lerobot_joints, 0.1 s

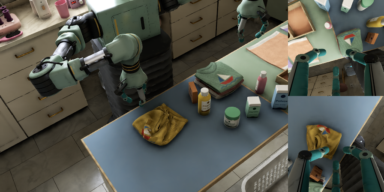R joints 97 35 -80 115 -122 125 35, 425 -136 966, 0 0 -100, -100 -5 0, 42, tips 0 -29 147, 25 15 146, -25 14 146. L joints 130 57 -108 101 -111 127 -72, 439 342 1069, 0 0 -100, 34 -94 0, 60, tips 0 38 147, 33 -19 147, -33 -19 147. Torso joints 276. Base. Camera 1143 -354 1704, -68 23 -70, 43 89 -12
{"right_j1.pos": 97.4, "right_j2.pos": 35.0, "right_j3.pos": -79.5, "right_j4.pos": 115.0, "right_j5.pos": -122.3, "right_j6.pos": 125.4, "right_j7.pos": 34.8, "right_grip.pos": 29, "right_thumb_x.pos": 0.0, "right_thumb_y.pos": -28.9, "right_thumb_z.pos": 146.7, "right_index_x.pos": 25.1, "right_index_y.pos": 14.7, "right_index_z.pos": 146.5, "right_middle_x.pos": -25.2, "right_middle_y.pos": 14.0, "right_middle_z.pos": 146.4, "left_j1.pos": 130.0, "left_j2.pos": 56.6, "left_j3.pos": -107.8, "left_j4.pos": 100.7, "left_j5.pos": -111.3, "left_j6.pos": 127.2, "left_j7.pos": -72.0, "left_grip.pos": 42, "left_thumb_x.pos": 0.0, "left_thumb_y.pos": 37.7, "left_thumb_z.pos": 146.7, "left_index_x.pos": 32.9, "left_index_y.pos": -18.8, "left_index_z.pos": 146.7, "left_middle_x.pos": -32.7, "left_middle_y.pos": -19.1, "left_middle_z.pos": 147.1, "t1.pos": 275.5, "forward.pos": 0.0, "left.pos": 0.0, "turn_left.pos": 0.0}

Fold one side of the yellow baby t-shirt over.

{"right_j1.pos": 95.3, "right_j2.pos": 31.2, "right_j3.pos": -79.1, "right_j4.pos": 112.8, "right_j5.pos": -124.6, "right_j6.pos": 125.6, "right_j7.pos": 40.4, "right_grip.pos": 30, "right_thumb_x.pos": 0.0, "right_thumb_y.pos": -28.8, "right_thumb_z.pos": 146.9, "right_index_x.pos": 25.3, "right_index_y.pos": 14.9, "right_index_z.pos": 146.6, "right_middle_x.pos": -25.6, "right_middle_y.pos": 14.1, "right_middle_z.pos": 146.5, "left_j1.pos": 130.0, "left_j2.pos": 56.7, "left_j3.pos": -107.8, "left_j4.pos": 100.7, "left_j5.pos": -111.3, "left_j6.pos": 127.1, "left_j7.pos": -72.0, "left_grip.pos": 42, "left_thumb_x.pos": 0.0, "left_thumb_y.pos": 37.8, "left_thumb_z.pos": 146.7, "left_index_x.pos": 33.0, "left_index_y.pos": -19.4, "left_index_z.pos": 146.6, "left_middle_x.pos": -32.8, "left_middle_y.pos": -19.2, "left_middle_z.pos": 147.0, "t1.pos": 275.8, "forward.pos": 0.0, "left.pos": 0.0, "turn_left.pos": 0.0}
